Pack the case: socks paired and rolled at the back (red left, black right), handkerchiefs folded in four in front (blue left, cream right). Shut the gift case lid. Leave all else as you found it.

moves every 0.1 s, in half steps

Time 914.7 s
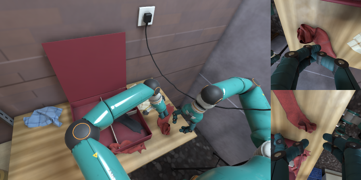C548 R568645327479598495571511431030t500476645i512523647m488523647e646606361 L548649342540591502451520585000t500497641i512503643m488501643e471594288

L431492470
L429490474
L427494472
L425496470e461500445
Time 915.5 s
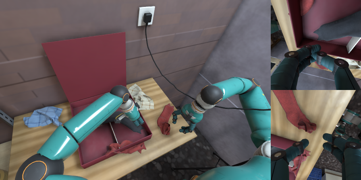C548 R568645327479598494571511431030t500476645i512523647m488523647e646606361 L516648329539592503453517587000t500497641i512503643m488501643e454594264

L431510470506508504500
L435512473504508504500
L460510483502504502500
hold
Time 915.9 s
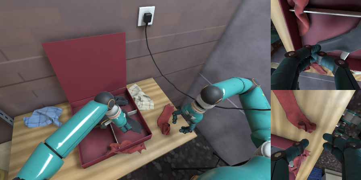C548 R568645327480598494571511431030t500476645i512523647m488523647e646606361 L504650324537593504457514589000t500497641i512503643m488501643e450596254

L500500500
hold
hold
hold
R500500498
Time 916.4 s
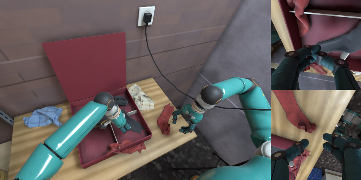C548 R568645327480598494571511431030t500476645i512523647m488523647e645606361 L504651323537593504457513589000t500497641i512503643m488501643e450596253

R500498496
hold
hold
hold
R486518518500510492500t500495500i500505500m500505500
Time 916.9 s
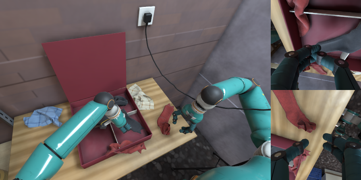C548 R568645326480598494571511431030t500476645i512523647m488523647e645606361 L504651323537593504457513589000t500497641i512503643m488501643e450596253

R471534533500520484500t500496500i500504500m500504500
R465538539500522482500t500491500i500509500m500509500
R467534535500520482500
R480534522500514490500
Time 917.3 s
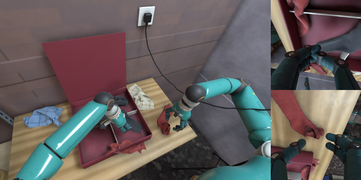C548 R561653334492600496561502421046t500468645i512531647m488531647e635609362 L504651323537593504457513589000t500497641i512503643m488501643e450596254

R492534508
R498534504502500500500
R498534502
R496534502
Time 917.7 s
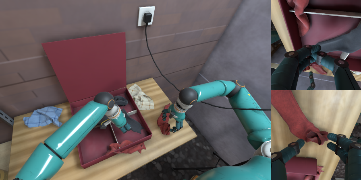C548 R560660335493600497559502420049t500466645i512533647m488533647e634613362 L504651323537593504457513589000t500497641i512503643m488501643e450596254

R498534502
R500520500
R500506500
hold
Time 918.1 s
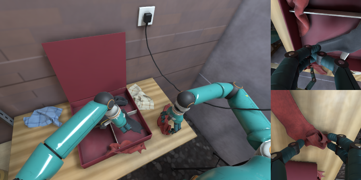C548 R560665335493600497560502420049t500466645i512533647m488533647e634616362 L504651323537593504457513589000t500497641i512503643m488501643e450596253

R500500500
hold
hold
hold
Rt500508500i500495500m500494500
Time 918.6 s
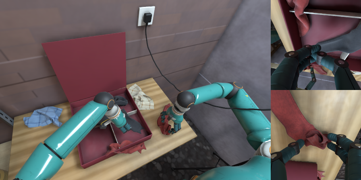C548 R560665335493600497560502420049t500466645i512533647m488533647e634616362 L504651323537593504457513589000t500497641i512503643m488501643e450596253

Rt500510500
Rt500505500i500495500m500494500
Rt500504500i500495500m500494500
Ri500495500
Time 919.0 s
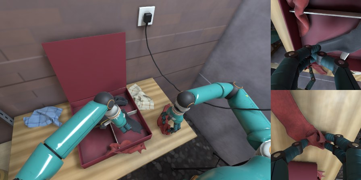C548 R560665335493600497560502420034t500475645i512526647m488525647e634616362 L504651323537593504457513589000t500497641i512503643m488501643e450596253

Rt500504499i500498499m500497499
Rt500501500i500497500
hold
Rt500504500i500492500m500496500
Rt500504500i500495500
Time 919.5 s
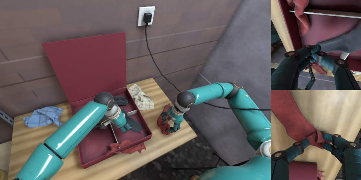C548 R560665335493600497559502420028t500477645i512522647m488522646e634616362 L504651323537593504457513589000t500497641i512503643m488501643e450596253

Rt500504500i500495500m500496500
Rt500504500i500495500m500496500
Rt500504500i500495500m500496500
Rt500504500i500495500m500496500
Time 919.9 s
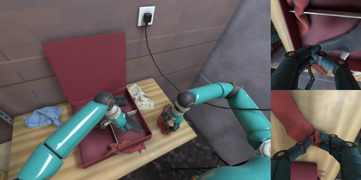C548 R560665335493600497559502420017t500483645i512515647m488517646e634616362 L504651323537593504457513589000t500497641i512503643m488501643e450596253

Rt500504500i500495500m500496500
Rt500504500i500495500m500496500
Rt500504500i500495500m500496500
Rt500504500i500495500m500496500
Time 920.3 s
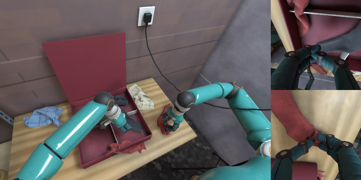C548 R560665335493600497559502420008t500487645i512511647m488513646e634616362 L504651323537593504457513589000t500497641i512503643m488501643e450596253

Rt500504500i500495500m500496500
Rt500504500i500495500m500496500
Rt500504500i500494499m500495500
Rt500504500i500494499m500495500
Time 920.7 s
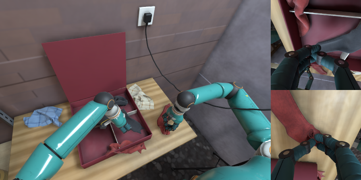C548 R560665335493600497559502420000t500491645i512505647m488509646e634616362 L504651323537593504457513589000t500497641i512503643m488501643e450596253

Rt500505500m500495500
Rt500505500i500496499m500495500
Rt500506499m500495500
R500498500t500504498i500495498m500498499
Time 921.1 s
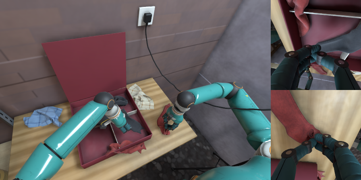C548 R560665335493600497559502420000t500493647i512505648m488504647e634616362 L504651323537593504457513589000t500497641i512503643m488501643e450596253

R502482496t500508496i500491496m500495497
R504464492t500511494i500488495m500493496
R504456492t500511495
R502454492e496468502
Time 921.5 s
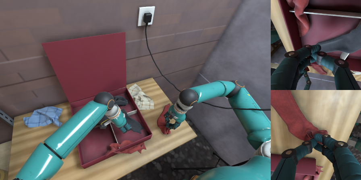C548 R560658334493600497560502420000t500494646i512504648m488502646e633612362 L504651323537593504457513589000t500497641i512503643m488501643e450596253

R502454490 Le502494500
R502458488
R504480480
R507508472
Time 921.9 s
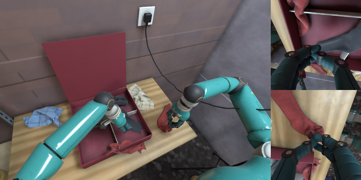C548 R561651331493600497559502420000t500495646i512504648m488502646e632607363 L504650323537593504457513589000t500497641i512503643m488501643e450595253

R509520468
R509520466
R509520466
R509520468
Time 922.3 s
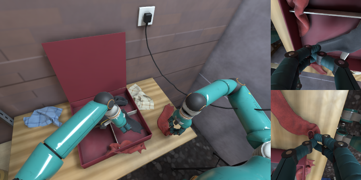C548 R563654325493600497559502420000t500495646i512504648m488502646e631609363 L504651323537593504457513589000t500497641i512503643m488501643e450595253

R507522474
R504526482
R504530488
R504530488
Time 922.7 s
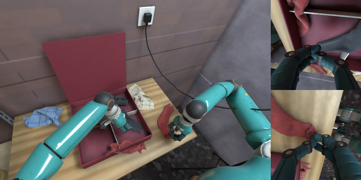C548 R564661320493600497559502420000t500495646i512504648m488502646e630613363 L504651323537593504457513589000t500497641i512503643m488501643e450595253

R504528488
R506530488
R504530486
R502528486
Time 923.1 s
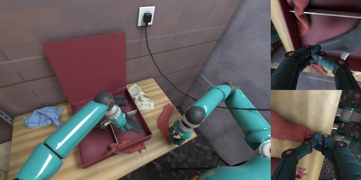C548 R565666317493600497560502420000t500495646i512504648m488502646e629617362 L504651323537593504457513589000t500497641i512503643m488501643e450595253

R502516490
hold
R500500500
hold
R500502500
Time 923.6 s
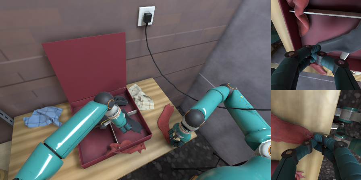C548 R566669316493600497560502420000t500495646i512504648m488502646e629618362 L504651323537593504457513589000t500497641i512503643m488501643e450595253

R504502496t500505497i500495497m500499499
R506504492t500501499i500499498m500502500
R506502488t500490500i500511499m500513501
R506496486t500497500i500504499m500505500
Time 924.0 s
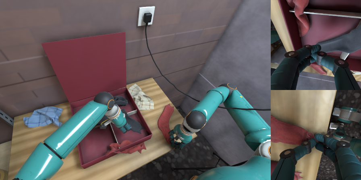C548 R567669314493600497560502420001t500490645i512508647m488508646e629619362 L504651323537593504457513589000t500497641i512503643m488501643e450595253

R502478490t500488500i500512499m500511500
R496458496t500494500i500504500m500504500
R492450500t500489500i500511500m500511500
R492456502t500489500i500511500m500512500
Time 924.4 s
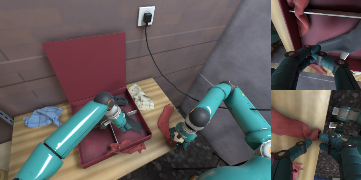C548 R566662313493600497559502420016t500482646i512515646m488515646e627614363 L504651323537593504457513589000t500497641i512503643m488501643e450595253

R494472502i500510500
R498490500
Rt500499500
hold
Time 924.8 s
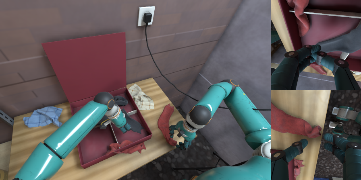C548 R565658313493600497559502420034t500474646i512525646m488525646e626612363 L504651323537593504457513589000t500497641i512503643m488501643e450595253

R496498500 L496498496t500480485
R476486501t500504499i500498500m500498500 L476494479494502502500t500488491i500510494m500510494
R454472501t500504500i500497500 L457488461488502502500t500501500i500498500m500499500
R444466501t500504500i500496500m500496500e450474493 L445484453486502502500t500520504i500481503m500482503
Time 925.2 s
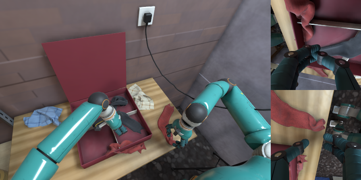C548 R559654313493600497560502420029t500477645i512523646m488523646e621610362 L497649318536593498458518589000t500499641i512500643m488499644e449594250

R446466501t500502500i500498500m500498500 L445484449486502500500t500512504i500489503m500490503
R448466501t500503500i500498500m500498500 L445486451486504502500t500520505i500483503m500484503
R446468503498500502500t500501500i500499500 L449488455486504502500t500522503i500480502m500481502
R442478509494504506500t500505499i500497500m500497500 L469492473t500518501i500482501m500483501
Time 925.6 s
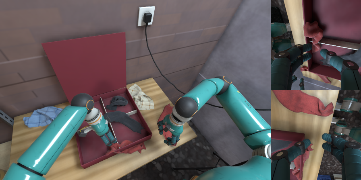C548 R547647314492600496559501419024t500480645i512521646m488521646e611605360 L486646307536593489459526588025t500522646i512481646m488480647e448593242

R438492513490510512500t500504500i500496500m500496500
R436500515488512514500i500496500m500496500 L500500500
R436500515486512514500t500503500i500496500m500496500
R434500515486510514500t500502500i500496500m500496500
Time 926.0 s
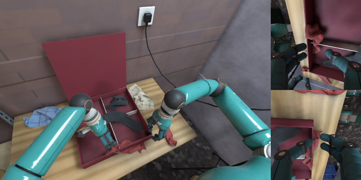C548 R533647317483598487552498415015t500484645i512516646m488517646e607608359 L486646307536593488460526588040t500529646i512472647m488472647e447593241

R434500515488510514500t500501500i500499500m500499500
R434500515488512514500t500504499i500497499m500498499 L500500500
R440500513488512514500t500499500i500501500m500501500
R464502507t500502499i500498499m500498499
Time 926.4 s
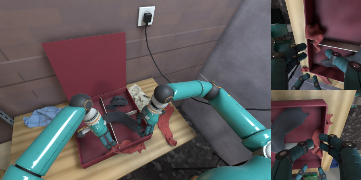C548 R519647319473594480546494411012t500486645i512515646m488515646e602612357 L486646307536593488460526588040t500529646i512472647m488472647e447593241

R488500502498502504500t500505498i500496499m500496499
Rt500507497i500494498m500494498
hold
R498504500t500499503i500499502m500499502 L500504500496500500500t500499500i500501500m500502500
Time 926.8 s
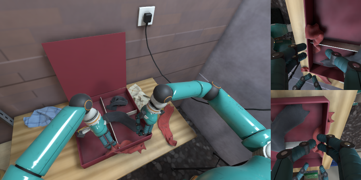C548 R518647319472594480545495411001t500492642i512510644m488510644e602613357 L486646307536593488460527587040t500529646i512472647m488472647e447593241

R478522504508500492500t500497503i500500502e472490489 L502520504486500498500m500501500
R456540507514500486500t500499503i500499502m500499502 L502540508476498495500
R444548509516500484500t500503500i500496500m500496500 L502550510472498495500t500496499i500503499m500504499e509520558
R448548509516502484500t500505500i500495500m500495500 L504548510472498495500t500499500i500501500m500502500e511518556
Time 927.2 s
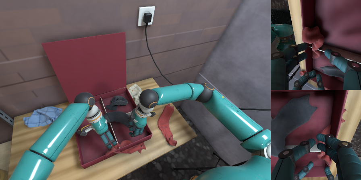C548 R509656321481598489545498411000t500491645i512508647m488509647e592612353 L486654308539588472460543581036t500527645i512474646m488475647e448597250

R466540505t500505500i500495500m500495500 L506536504482500498500t500496499i500503499m500504499
R484530502504500498500t500502499i500498499m500498499 L504526498t500500501i500500501m500500499
R492526498t500509496i500492497m500492497 L504522498m500499500
R494524496t500517491i500486494m500486494 L504522498t500501500i500500501
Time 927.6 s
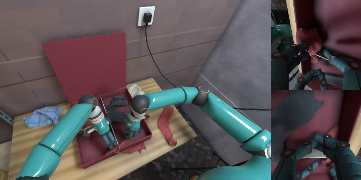C548 R505662321484598492545500411000t500496644i512504646m488504646e586613349 L487660308539586468460548578035t500526646i512474647m488475646e449599254

R492524496t500521488i500483492m500483492 L502522496i500501500
R492524498m500485492 L502520496
R496514498t500517490i500486493m500487493 L502512498
Ri500487493
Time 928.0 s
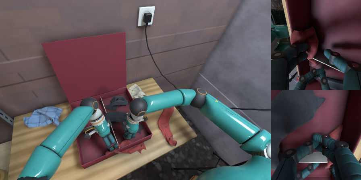C548 R504666321484598492545500411000t500498643i512502645m488502645e585616348 L488663307539586468460547579035t500526645i512475647m488475647e449601254

R500500500
hold
hold
hold
Li500500499
hold
hold
hold
hold
hold
Li500499501
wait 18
Li500501500m500501500
R500504500 L500502498t500498500i500502500m500502500
R500508502 L502502496t500492498i500507498m500506498
R500512502 L504502494t500496500i500505500m500505500
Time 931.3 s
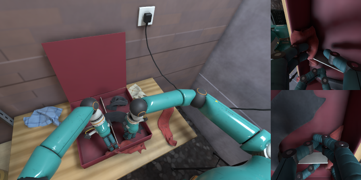C548 R504667321484598492545500411000t500498643i512502645m488502645e585616348 L488664307539586468460547579030t500524645i512477646m488477646e449601254

R500510500 L504502492t500493501i500508501m500508501
R500508500 L502500490t500500501i500499501m500499501
R500508500 L504502488t500493498i500505498m500505498
R500506500 L504502490t500495500i500505500m500506500
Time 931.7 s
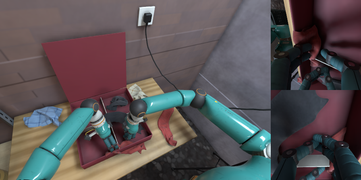C548 R504669321484598492545500411000t500498643i512502645m488502645e585618348 L488663306539586468460547579020t500520645i512483646m488481647e449601253

R500506500 L504502492t500496501i500503501m500504501
Ri500487493m500487493 Lt500498501m500503501
R500506500t500517490i500486493m500486493 Lt500496500i500503501m500505500
Lt500495500i500503501m500506500
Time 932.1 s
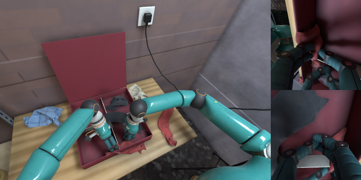C548 R504669321484598492545500411000t500498643i512501645m488502645e585618348 L489663305539586468460547579010t500515645i512488646m488486647e448601252

Lt500495500i500504500m500506500
Ri500487493m500487493 Lt500495500i500505500m500506500
Lt500495500i500505500m500506499
Lt500495500i500504500m500506499
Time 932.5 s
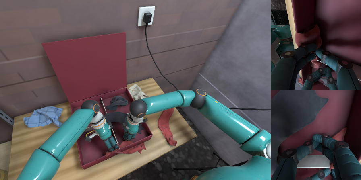C548 R504669321484598492545500411000t500498643i512501645m488502645e585618348 L489664305539586468460547579000t500508645i512493646m488493647e448601252

Lt500495500i500505500m500506500
Lt500494500i500506500
Rm500486493 Lt500492496i500506497m500507497
Lt500482490i500514493m500515492
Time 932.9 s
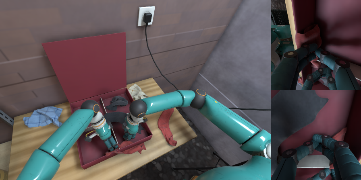C548 R504669321484598492545500411000t500498643i512501645m488502645e585618348 L489663304539586468460547579000t500507647i512495648m488494648e448601252

L500496500t500474484i500521489m500522488
Rm500487493 L498482500t500473484i500521489m500522488
L498474500t500474485
L500482500m500522489
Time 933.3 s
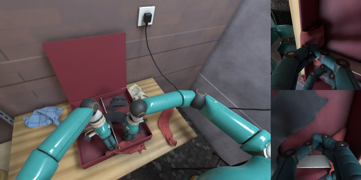C548 R504669321484598492545500411000t500498643i512501645m488502645e585618348 L489660304539586468460547579000t500506646i512497647m488495648e448600251

hold
hold
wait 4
R498508500 L500488502
L500476502
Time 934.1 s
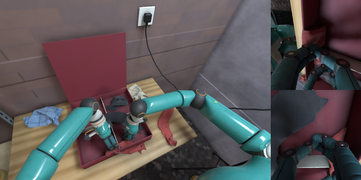C548 R504669321484598492545500411000t500498643i512501644m488502645e585618348 L489659304539586468460547579000t500506646i512497647m488495648e448599251

R500508502m500486493 L500480500
Rt500518489
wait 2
Rt500517490
hold
L498502502
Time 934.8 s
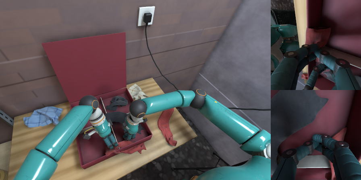C548 R504669321484598492545500411000t500498643i512501644m488502645e585618348 L489656304539586468460547579000t500505646i512497647m488495648e448598251

Rm500487493
hold
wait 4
R500510500 L500488502
R500512502 L500478502e502486498
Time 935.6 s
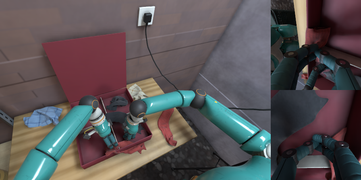C548 R504669321484598492545500411000t500498643i512501644m488502645e585618348 L489655305539586468460547579000t500505646i512497647m488495648e449598251

Ri500487494 L500484502
Rt500518489i500487494m500486492
hold
hold
hold
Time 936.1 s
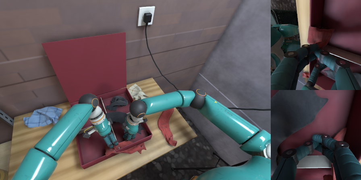C548 R504669321484598492545500411000t500498643i512501644m488502645e585618348 L489654305539586468460547579000t500506646i512497647m488495648e449597251

R498514502 L498486500
R498516502 L498476500
L498480502
hold
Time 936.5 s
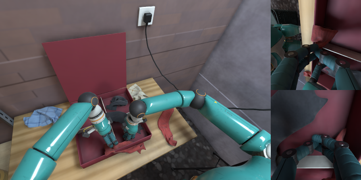C548 R504669321483598492545501411000t500498643i512500643m488502645e585618348 L489651304539586468460547579000t500506646i512498647m488496648e449596251

hold
hold
R504518500 L500482504
R504520500 L502470504
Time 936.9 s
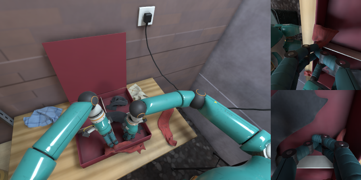C548 R504670321483598492545501411000t500498643i512500643m488502645e585618348 L490650304539586468460547579000t500506646i512498647m488496648e449596251

L502474504
hold
hold
hold
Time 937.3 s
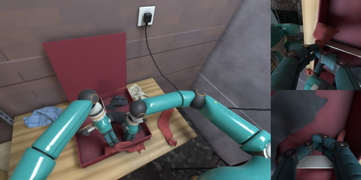C548 R504670321483598493545501411000t500498643i512500643m488502645e585618348 L490647305539586468460547579000t500505646i512498647m488496648e449595251

hold
hold
R502522502 L502484502
R502524502 L506474500
L504480500
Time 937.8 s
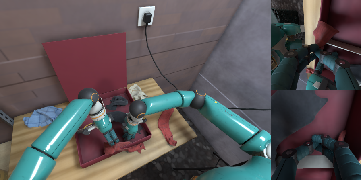C548 R504670321483598493545501411000t500499643i512500643m488502645e585618348 L491645304539586468460547579000t500505646i512498647m488496648e449594251

hold
hold
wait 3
R502528500 L500482504
R502530500 L502472502
